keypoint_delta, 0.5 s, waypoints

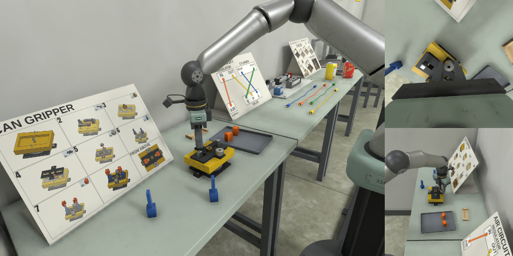R -6 348 658, 0 100 0, -8 0 100, 24. Camera 1229, -3 41 91, 100 8 0

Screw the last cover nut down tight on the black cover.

R501501500489499525510499475
